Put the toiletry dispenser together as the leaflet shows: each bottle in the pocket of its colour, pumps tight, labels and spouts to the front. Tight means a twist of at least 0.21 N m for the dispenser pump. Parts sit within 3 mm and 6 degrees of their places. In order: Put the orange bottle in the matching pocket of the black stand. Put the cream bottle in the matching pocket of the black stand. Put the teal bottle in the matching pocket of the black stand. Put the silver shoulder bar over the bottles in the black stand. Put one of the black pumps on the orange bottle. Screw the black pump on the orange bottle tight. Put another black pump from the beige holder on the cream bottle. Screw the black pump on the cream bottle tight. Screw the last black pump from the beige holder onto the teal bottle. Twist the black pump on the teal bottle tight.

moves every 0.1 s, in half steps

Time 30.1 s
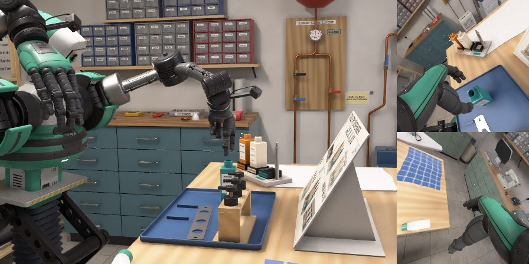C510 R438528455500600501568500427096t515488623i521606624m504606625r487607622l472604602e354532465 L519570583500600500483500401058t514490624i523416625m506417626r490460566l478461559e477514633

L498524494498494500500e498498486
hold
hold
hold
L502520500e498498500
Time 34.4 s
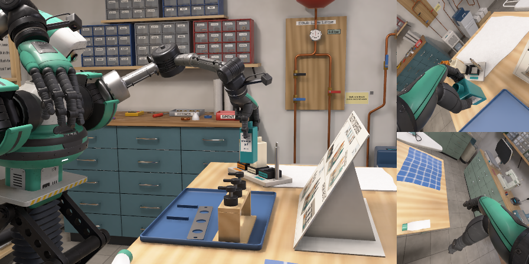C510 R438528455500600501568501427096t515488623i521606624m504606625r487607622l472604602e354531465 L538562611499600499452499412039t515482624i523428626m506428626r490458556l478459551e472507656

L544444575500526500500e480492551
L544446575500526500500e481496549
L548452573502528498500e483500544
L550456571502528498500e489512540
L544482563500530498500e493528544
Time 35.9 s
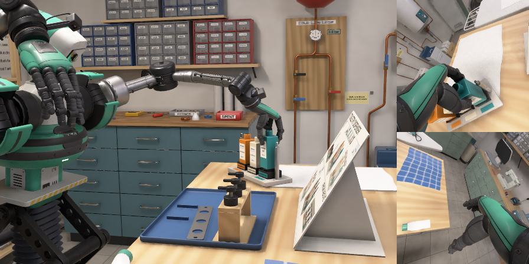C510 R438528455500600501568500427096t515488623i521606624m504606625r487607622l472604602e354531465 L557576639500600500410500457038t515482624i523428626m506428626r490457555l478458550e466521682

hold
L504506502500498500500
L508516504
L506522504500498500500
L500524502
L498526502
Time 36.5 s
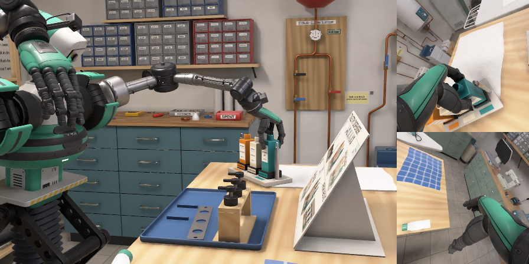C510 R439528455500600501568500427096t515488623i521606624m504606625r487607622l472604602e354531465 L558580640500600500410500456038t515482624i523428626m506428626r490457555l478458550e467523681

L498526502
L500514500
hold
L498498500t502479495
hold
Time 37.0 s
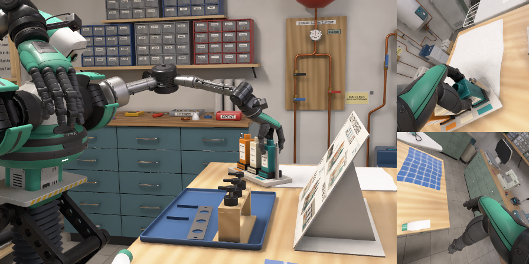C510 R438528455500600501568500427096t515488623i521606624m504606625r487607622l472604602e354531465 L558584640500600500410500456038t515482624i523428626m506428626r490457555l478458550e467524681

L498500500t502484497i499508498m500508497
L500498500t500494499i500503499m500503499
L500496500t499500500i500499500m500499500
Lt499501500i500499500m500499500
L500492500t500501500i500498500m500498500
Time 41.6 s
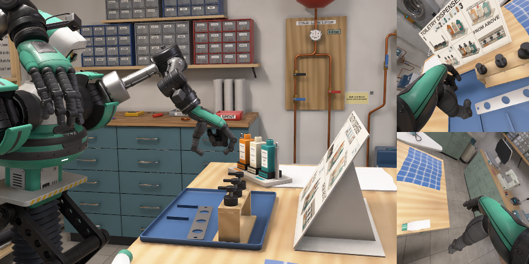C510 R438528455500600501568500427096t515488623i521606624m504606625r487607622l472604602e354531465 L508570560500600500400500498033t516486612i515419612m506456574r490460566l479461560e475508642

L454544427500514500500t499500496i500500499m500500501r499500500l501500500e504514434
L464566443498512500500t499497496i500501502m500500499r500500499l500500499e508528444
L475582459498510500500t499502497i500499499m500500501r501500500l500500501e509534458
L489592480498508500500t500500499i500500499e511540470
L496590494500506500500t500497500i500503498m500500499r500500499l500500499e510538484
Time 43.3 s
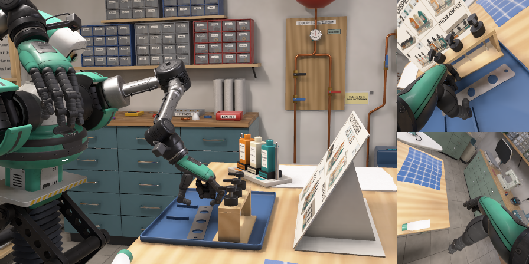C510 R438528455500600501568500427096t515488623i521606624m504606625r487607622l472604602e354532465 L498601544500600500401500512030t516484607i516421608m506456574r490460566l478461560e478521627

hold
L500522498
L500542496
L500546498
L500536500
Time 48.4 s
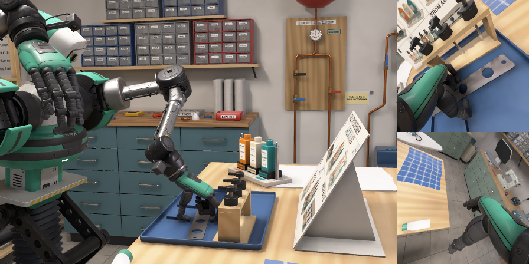C510 R438528455500600501568500427096t515488623i521606624m504606625r487607622l472604602e354532465 L498612544500600500401500512030t515485607i516422607m506457574r490460566l479461560e479526624

hold
Lt501500500
Lt501498499i500502500
Lt501495499i500505500
Li501505500
Lt501495500i501505500
Li501505500
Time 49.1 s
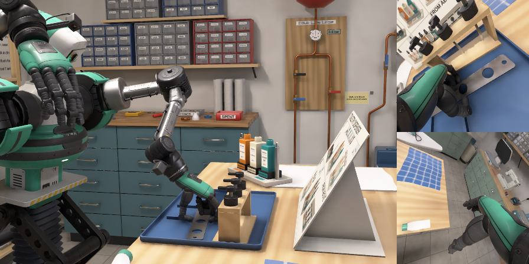C510 R438528455500600501568500427096t515488623i521606624m504606625r487607622l472604602e354532465 L498613544500600500401500512023t516480606i517426607m506457574r490460566l479461560e479526624

hold
Lt500502500i499500500
Lt499500499i500502499m500500499r500500499l500500499
Lt499498499i500503499m500500497r500500497l500500498
Lt500497499l501500497
Li500504500m500500497r500500497
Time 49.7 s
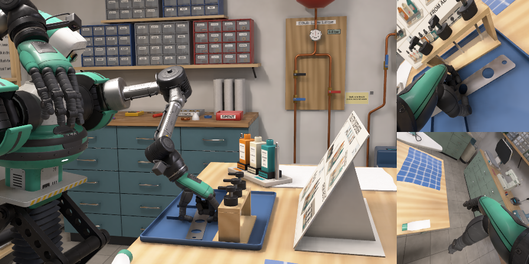C510 R438528455500600501568500427096t515488623i521606624m504606625r487607622l472604602e354532465 L498613544500600500401500512021t516479606i517428607m506457572r490460564l478461558e479526624

Lt501497500m500500498r500499498l501499498
Li501505499m500500498l500499499
Lr500499499
L500498500t500496499i501505499m500500499l500500499
L500496500
L500494500t500494498i501507498m500500499r500500499
L500490500
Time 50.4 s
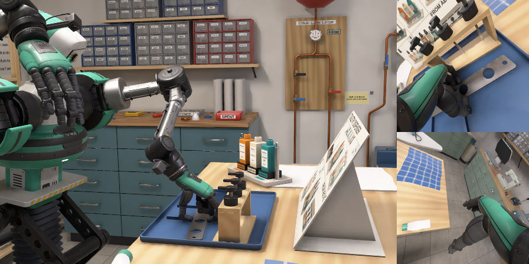C510 R438528455500600501568500427096t515488623i521606624m504606625r487607622l472604602e354532465 L498612544500600500401500512021t517479607i517429608m506456569r490459561l479460555e479526625

L498486500t500492498i501508497m500499498r500499498l500499499
L498482500
L500480500t500491497i501510496m500500498r500499498l500499498
L502480500t501490497m500500498
hold
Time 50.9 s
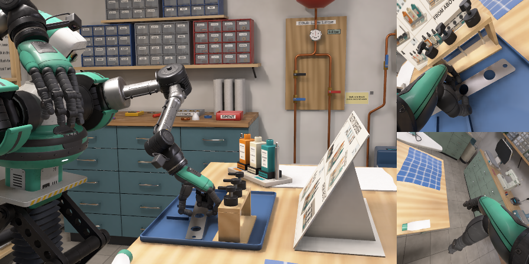C510 R438528455500600501568500427096t515488623i521606624m504606625r487607622l472604602e354532465 L498608544500600500401500512021t517479607i517429608m506456566r490458559l478459553e479524626

Lt501488496i502511496m500500498r499499498l500500499
L500498500
Lt500487495i502512495m500499498l500499499
L498498502
L494500510
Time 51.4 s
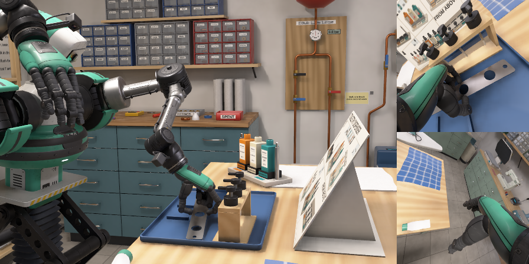C510 R438528455500600501568500427096t515488623i521606624m504606625r487607622l472604602e354532465 L498607544500600500401500512021t517478607i517429608m506455563r490457557l478458552e479524626

L487498520
L481498527
L477498533
L475498535e499488520
L473500535502500500500
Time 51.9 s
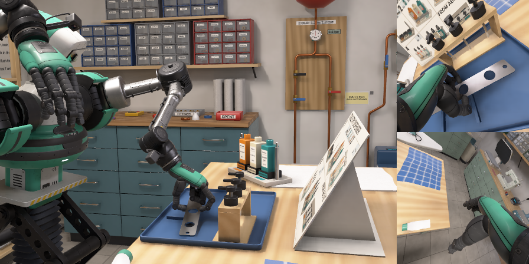C510 R438528455500600501568500427096t515488623i521606624m504606625r487607622l472604602e354532465 L493607551500600500401500512021t517478607i517429608m506455563r490457557l478458552e479522632

L475500533
L477500531
L483504524t501488496i502513495m500500499r500500499l500500499
L492510514
L498512506
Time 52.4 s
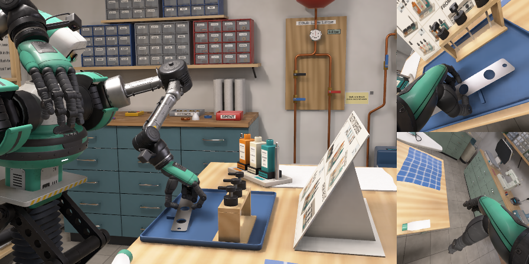C510 R438528455500600501568500427096t515488623i521606624m504606625r487607622l472604602e354531465 L488608559500600500401500512021t517478607i517429608m506455563r490457556l478458551e480521636

L498512502
hold
L500502500
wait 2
Lt500493498i501507498
Lt500499500i500501500
Lt500501500i500499500
Lt500502500i500498500
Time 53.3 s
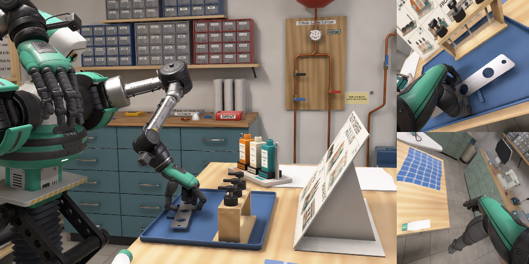C510 R438528455500600501568500427096t515488623i521606624m504606625r487607622l472604602e354531465 L487610559500600500401500512022t517479607i517429608m506455562r490457556l478458551e480522636

Lt500503500i500497500
Lt500503500i500497500
Lt499505500i499494500m500501504r500502502l500501501
Lt499503500m500501506r500501504l501502505
Ll501501503
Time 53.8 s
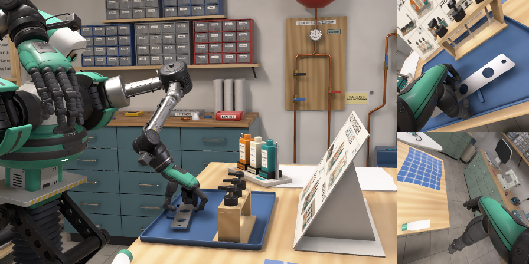C510 R438528455500600501568500427096t515488623i521606624m504606625r487607622l472604602e354531465 L487610559500600500401500512030t517484607i516423608m506456566r490459558l478459552e480522636

Lm500500506r500501507l501501505
Lt499500500m500500506r500501505l501501504
Lr500501505
L500488500l500501502
Re500500500 L500464500m500500501l500500502e494478508
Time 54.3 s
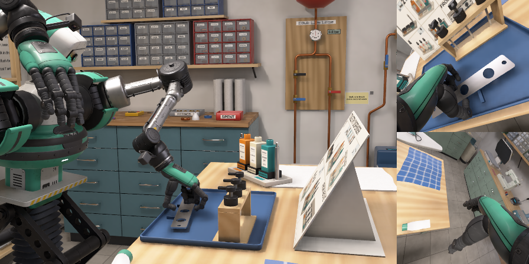C510 R438528455500600501568500427096t515488623i521606624m504606625r487607622l472604602e354531465 L488608559500600500401500512031t516484607i516421608m506456573r490460566l478461559e480522636

L498448502500498500500e492468512
L494446500500496500500e492472508
L494460498e494480504
L498480498
hold
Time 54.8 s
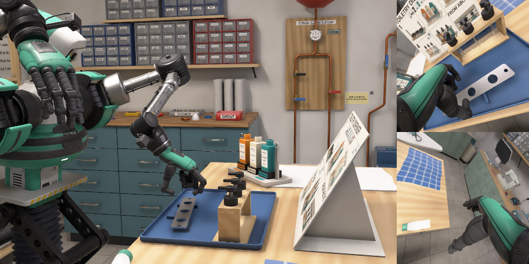C510 R438528455500600501568500427096t515488623i521606624m504606625r487607622l472604602e354531465 L487598559500600500401500510031t516484607i516421608m506456574r490460566l478461560e478516638

hold
hold
Lt500500501i500499501m500500501
Lt501504507i500494509m499500510
Lt504512514i502484516m498489532
Lt500521515i504478514m499460547
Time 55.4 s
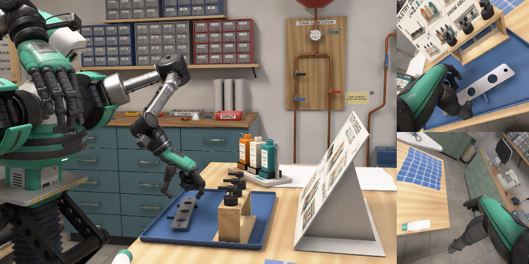C510 R438528455500600501568500427096t515488623i521606624m504606625r487607622l472604602e354531465 L487598559500600500401500510046t518492618i516409621m505453595r490460566l478461560e478516638

Lt499523509i507481507m500447540
Lt499515503i506490501m502450520
Lt499506500i504497500m502471504
Lt499502499i502500500m501487499
Lm500495499
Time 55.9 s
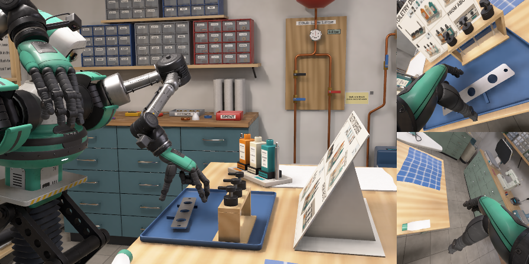C510 R438528455500600501568500427096t515488623i521606624m504606625r487607622l472604602e354531465 L487598559500600500401500510096t516512623i523396625m506395626r490460566l478461560e478516638

L500506500t499494501i501505501m500505500
L500520500500498500500t499488502i500511501m500512500
L502528500t500486501i500510500
L502524500m500511500
L500518500i500506499m500512500
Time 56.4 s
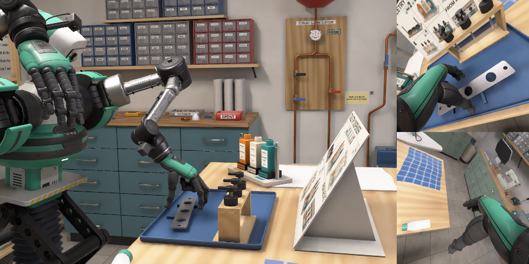C510 R438528455500600501568500427096t515488623i521606624m504606625r487607622l472604602e354531465 L487604558500600500400500509073t515497627i524408626m506409626r490460566l478461560e479518637

L500514500i500510500m500512500
L500514500t500499498i500511500m500512500
L498514500t499493500i500511500m500505500
L498512500t500488500i500504500m500505500
Lt500488500i500504500
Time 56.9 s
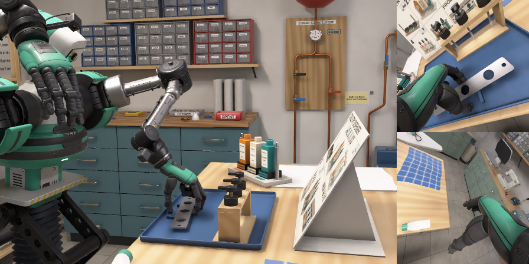C510 R438528455500600501568500427096t515488623i521606624m504606625r487607622l472604602e354531465 L487607558500600500400500509051t515488625i523421626m506422626r490460566l478461560e479521635

Lt500498500m500504500l500500499
Lt500501500m500502500l501500500
Lt500496500i500506500m500505500
Lt500495500m500505500
Lt500495500i500506500m500506500
Lt500495500i500506500m500506500
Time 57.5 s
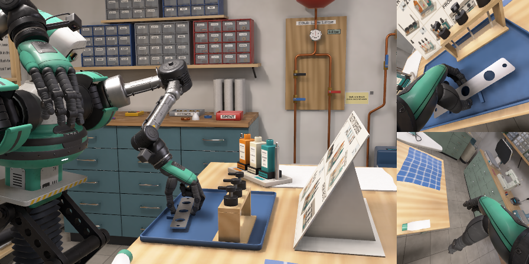C510 R438528455500600501568500427096t515488623i521606624m504606625r487607622l472604602e354531465 L487607558500600500400500509039t515482625i524428626m506428626r490460566l479461560e479521635

Lt500499500i500506500m500503500
Lt500497499i500502499m500502499
Lt500489498i500504498m500504498r500500498l500500498
Lt501482496i499506498m500507497r500500497
Lt501481496i499508498m500508497l501500497
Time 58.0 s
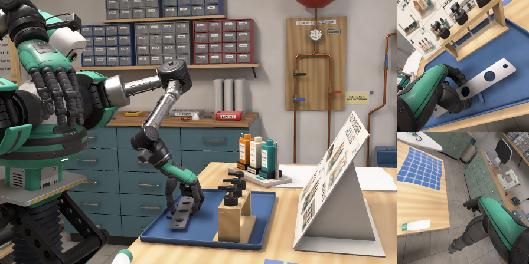C510 R438528455500600501568500427096t515488623i521606624m504606625r487607622l472604602e354531465 L487607558500600500400500509036t515481624i524431625m506431625r490460564l479461558e479521635

Li499509498m500509497r500500497l501500497
Lr500500497
Ll500500498
L500496500t502482497m499509497r500500497l500500498
L500490502
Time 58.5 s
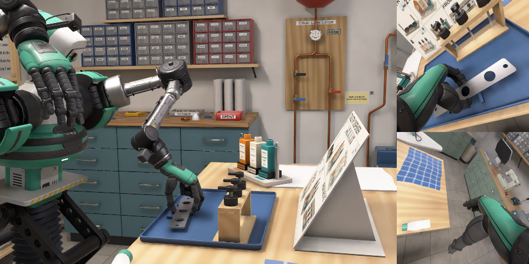C510 R438528455500600501568500427096t515488623i521606624m504606625r487607622l472604602e354531465 L487607558500600500400500509035t515481624i524431625m507431625r490460561l479461555e479521635

L500482502r500499497l500499498
L502476502
L508470510500498500500e495478520
L515466524500496500500r500499498l500499498
L523466539500494500500
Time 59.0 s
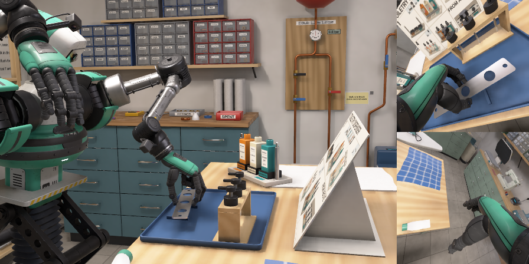C510 R438528455500600501568500427096t515488623i521606624m504606625r487607622l472604602e354531465 L489601561500600500400500508035t515481624i524431625m506431625r490459557l478459552e478517640

L527470545500492500500
L517482531r500498499l500499499
hold
L500500500
hold
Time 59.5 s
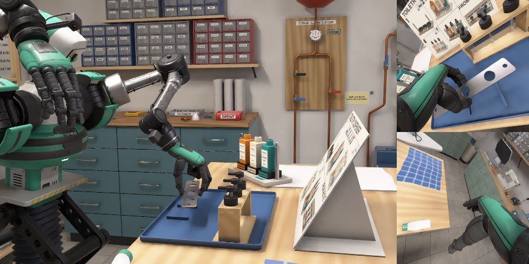C510 R438528455500600501568500427096t515488623i521606624m504606625r487607622l472604602e354531465 L492597567500600500400500504035t515481624i524431625m506431625r490457556l478458551e478516647

hold
hold
L513488520500496500500
L527478543500492500500e489486544
L540468563500490500500
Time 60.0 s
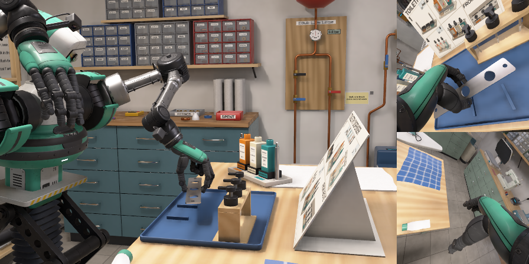C510 R438528455500600501568500427096t515488623i521606624m504606625r487607622l472604602e354532465 L495595572500600500400500502035t516481624i524431625m506431625r490457556l478458550e477514652

L550464575500488500500
L554460582500488500500
L552462584500488500500e470500577
L552464584500486500500
L552464582502486500500
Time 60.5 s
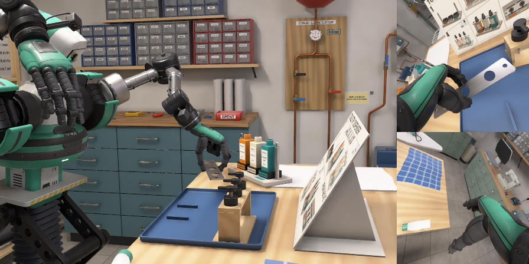C510 R438528455500600501568500427096t515488623i521606624m504606625r487607622l472604602e354531465 L509585593500600499400500490035t516481624i524431625m506431625r490457556l478458550e469515673

L552464582502486500500
L552464582500486500500e472530555
L552466584500486500500e470528553
L551468588502486500500
L553468588502486498500
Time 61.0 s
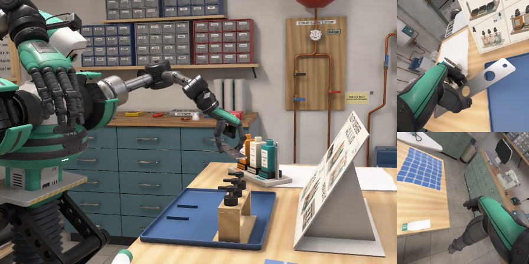C510 R438528455500600501568500427096t515488623i521606624m504606625r487607622l472604602e354531465 L523576616499600500403499478035t516481624i524431625m506431625r490457556l478458550e461521688

L554474584500488498500
L554476584500488500500
L554478586500486500500
L554480586502486500500e486502514
L556482586502486498500
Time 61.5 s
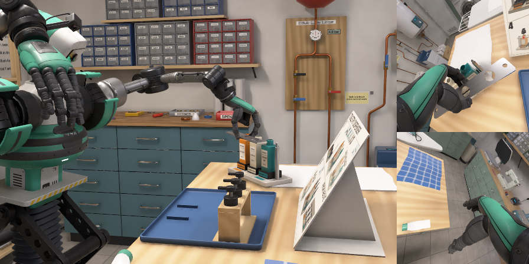C510 R438528455500600501568500427096t515488623i521606624m504606625r487607622l472604602e354531465 L536570637499600500406499467035t516481624i524431625m506431625r490457556l478458550e456525694

L556486582500486498500
L550494577500488500500
L536506559502492500500
L525516537502494498500
L512512516
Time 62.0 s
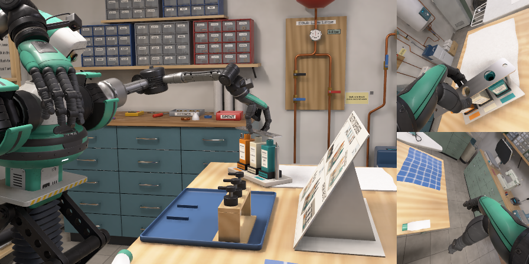C510 R438528455500600501568500427096t515488623i521606624m504606625r487607622l472604602e354531465 L549570657499600500410499457035t516481624i524431625m506431625r490457556l478458550e456526694

hold
hold
hold
hold
L500500500
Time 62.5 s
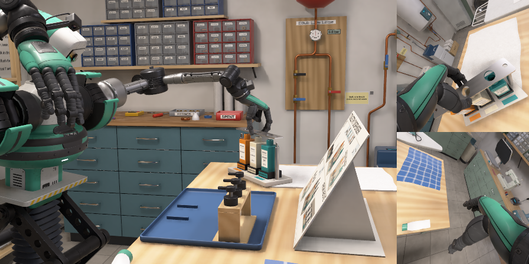C510 R438528455500600501568500427096t515488623i521606624m504606625r487607622l472604602e354531465 L550570657500600501410500457035t516481624i524431625m506431625r490457556l478458550e456527695

L500504498
L500512498498500500500
L498514498
L498512498
L500510500
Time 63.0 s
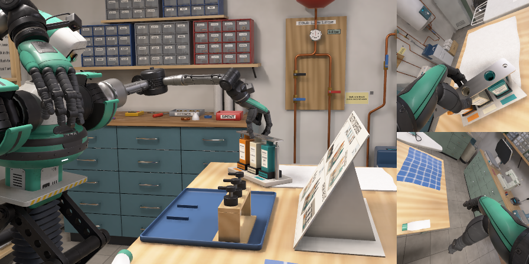C510 R438528455500600501568500427096t515488623i521606624m504606625r487607622l472604602e354531465 L550573657500600500410500457035t516481624i524431625m506431625r490457556l478458550e456527695

L500508500
L500508500
L500508500
L500512500
L500514500
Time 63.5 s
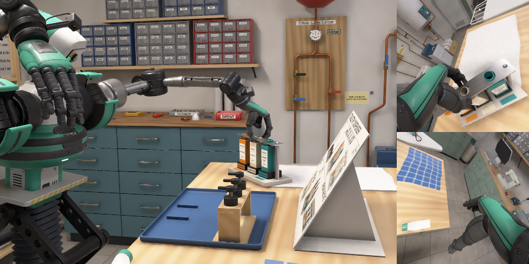C510 R438528455500600501568500427096t515488623i521606624m504606625r487607622l472604602e354531465 L550576657500600500410500457035t516481624i524431625m506431625r490457556l478458550e456528695

L500512500
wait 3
Lt500491498i499504499m500504499
Lt499500500i500501500m500501500
Lt500501500i500499500m500499500
Lt500501500i500498500m500498500
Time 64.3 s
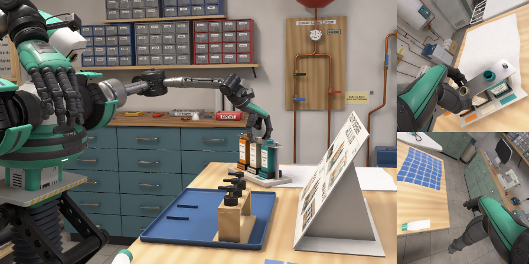C510 R438528455500600501568500427096t515488623i521606624m504606625r487607622l472604602e354531465 L550577657500600500410500457037t515482624i524430625m506431625r490457556l478458550e456528695

L498502500t500501500i500497500m500497500
Lt500502500i500497500m500497500
Lt500507500i500490500m500490500r500501504l500502503
Li500492500m500490500l500501503
Lt500503500m500494500r500502507l501502506
